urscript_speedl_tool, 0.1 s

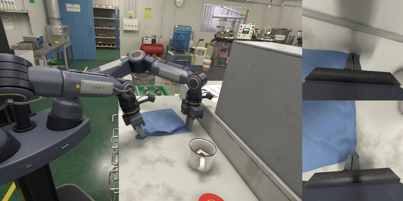R -12 437 585, 33 94 11, 33 0 -95, 3. L 202 441 660, 1 100 0, 32 0 -95, 3. Camera 456, 3 43 90, 100 -6 0

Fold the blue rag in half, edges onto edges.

speedl(in_tool([0.000, -0.001, 0.000, 0.00, 0.00, 0.00]), a=5) # right
rq_move(243) # right
speedl(in_tool([0.006, 0.012, 0.002, 0.00, 0.00, 0.00]), a=5) # left
rq_move(246) # left
